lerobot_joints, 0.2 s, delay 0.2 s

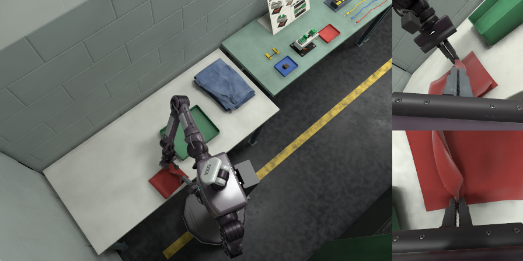R joints 69 95 -126 126 -26 -26 -12, 248 -337 34, 18 9 -98, 90 39 20, 4. L joints -1 20 -91 93 24 6 -44, 168 -211 69, 39 -90 -18, -65 -13 -75, 2. Torso joints 817. Base. Camera 298 264 2206, -14 -33 -93, -93 38 1
{"right_j1.pos": 69.2, "right_j2.pos": 94.7, "right_j3.pos": -125.6, "right_j4.pos": 126.1, "right_j5.pos": -25.9, "right_j6.pos": -25.7, "right_j7.pos": -12.1, "right_grip.pos": 4, "left_j1.pos": -1.0, "left_j2.pos": 20.4, "left_j3.pos": -91.2, "left_j4.pos": 93.4, "left_j5.pos": 24.5, "left_j6.pos": 6.1, "left_j7.pos": -44.1, "left_grip.pos": 2, "t1.pos": 817.3, "forward.pos": 0.0, "left.pos": 0.0, "turn_left.pos": 0.0}

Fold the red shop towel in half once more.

{"right_j1.pos": 68.6, "right_j2.pos": 94.9, "right_j3.pos": -126.5, "right_j4.pos": 125.4, "right_j5.pos": -23.7, "right_j6.pos": -25.3, "right_j7.pos": -13.6, "right_grip.pos": 0, "left_j1.pos": -0.9, "left_j2.pos": 18.4, "left_j3.pos": -93.5, "left_j4.pos": 88.6, "left_j5.pos": 27.0, "left_j6.pos": 8.7, "left_j7.pos": -51.2, "left_grip.pos": 0, "t1.pos": 817.3, "forward.pos": 0.0, "left.pos": 0.0, "turn_left.pos": 0.0}
